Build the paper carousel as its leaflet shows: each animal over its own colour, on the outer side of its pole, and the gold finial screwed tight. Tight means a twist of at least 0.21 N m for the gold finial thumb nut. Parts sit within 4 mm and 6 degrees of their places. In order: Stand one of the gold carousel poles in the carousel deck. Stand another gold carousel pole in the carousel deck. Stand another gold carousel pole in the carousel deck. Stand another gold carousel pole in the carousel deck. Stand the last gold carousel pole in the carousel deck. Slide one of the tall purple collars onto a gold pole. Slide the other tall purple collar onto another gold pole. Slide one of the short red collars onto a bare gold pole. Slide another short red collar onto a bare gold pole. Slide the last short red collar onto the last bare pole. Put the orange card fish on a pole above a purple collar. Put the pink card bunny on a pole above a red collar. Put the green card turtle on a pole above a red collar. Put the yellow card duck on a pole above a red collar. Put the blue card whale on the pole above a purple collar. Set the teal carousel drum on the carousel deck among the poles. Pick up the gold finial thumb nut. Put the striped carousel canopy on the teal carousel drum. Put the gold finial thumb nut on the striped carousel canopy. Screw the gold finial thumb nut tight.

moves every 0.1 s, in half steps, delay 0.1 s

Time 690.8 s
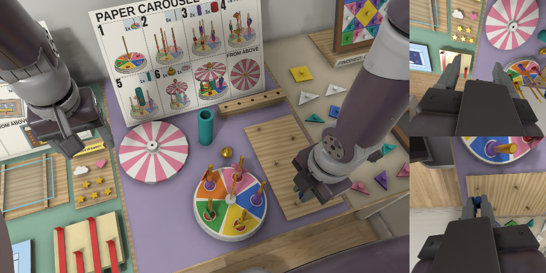C559 R549645306499600500450500587015e551518302 L444618318500600500595500531066e459501285

R490456499500462500500e490456499 Le501502496
R490456497500462500500e490458497 Le501502496
R489456495500462500500e489458495 Le501502496
R487454496500462500500
R487456496500462500500
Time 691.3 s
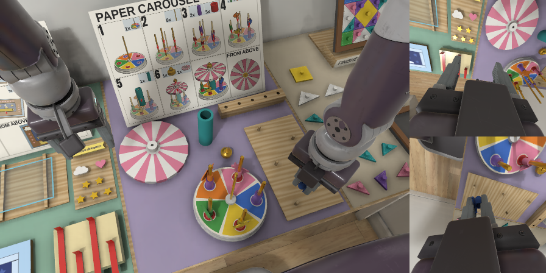C559 R546633306500600500424500565015e549506300 L444618318500600500595500531066e459502284

R486458498500460500500
R482466499500462500500
R473478499498462499500
R463488500498462499500e483494481 Le496496507
R456494500500462500500
